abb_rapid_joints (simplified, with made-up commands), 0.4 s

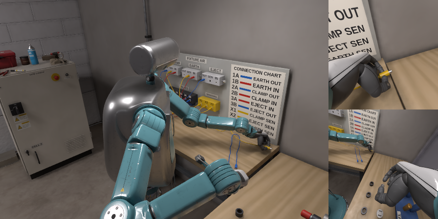R joints -27 59 51 127 104 -80 0, 312 -352 230, -18 39 -91, 91 42 0, 9, tips 18 30 106, 18 65 108, 6 43 74. L joints 44 8 -33 64 -5 -56 89, 678 155 20, 36 -37 -85, -71 -70 0, 3, tips 18 -34 106, 18 -59 108, 6 -45 62. Torso joints 316. Base. Camera 137 -928 790, -2 91 -41, 100 0 -6
T_ROB_R: MoveAbsJ [-26.9,58.6,50.6,126.9,103.5,-80.4,-0.3], v10, fine, tool0;
T_ROB_R: g_MoveTo 9.2;
T_ROB_R: Set_thumb [17.7,29.8,106.3];
T_ROB_R: Set_index [17.9,64.7,108.1];
T_ROB_R: Set_middle [6.0,43.5,73.7];
T_ROB_L: MoveAbsJ [44.3,8.4,-33.0,63.6,-4.7,-55.7,88.9], v10, fine, tool0;
T_ROB_L: g_MoveTo 2.9;
T_ROB_L: Set_thumb [18.0,-33.9,105.8];
T_ROB_L: Set_index [18.2,-58.6,107.9];
T_ROB_L: Set_middle [6.1,-45.0,62.3];
Set_torso [316.4];
Set_base [0.0,0.0,0.0];

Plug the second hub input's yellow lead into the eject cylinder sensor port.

T_ROB_R: g_MoveTo 9.8;
T_ROB_R: Set_thumb [17.8,29.8,106.3];
T_ROB_R: Set_index [17.1,65.2,108.2];
T_ROB_R: Set_middle [5.7,43.8,73.6];
T_ROB_L: MoveAbsJ [34.4,13.7,-29.4,85.9,-9.0,-62.7,98.7], v300, fine, tool0;
T_ROB_L: g_MoveTo 0.0;
T_ROB_L: Set_thumb [18.0,-39.9,102.9];
T_ROB_L: Set_index [19.3,-50.5,104.0];
T_ROB_L: Set_middle [6.1,-45.0,63.1];
Set_base [-0.1,0.0,0.0];
